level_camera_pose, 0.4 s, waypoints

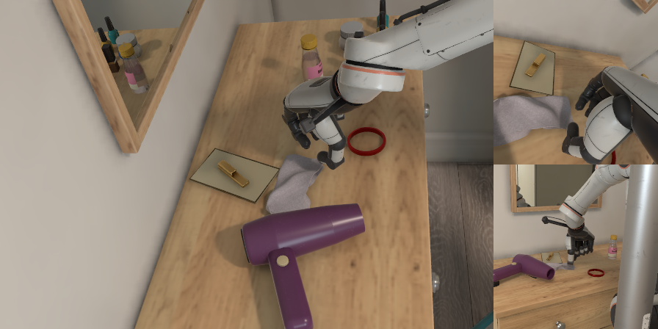R -1 734 747, -1 100 0, -55 -1 83, 15, tips 25 41 155, 24 93 157, 9 61 106, -14 57 94, -30 56 85. Camera 1664, -12 70 71, 98 17 0
R500684437499600500445499583015t500500500i500500500m500500500r500500500l500500500

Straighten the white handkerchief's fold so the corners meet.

R501685436500600501470499595015
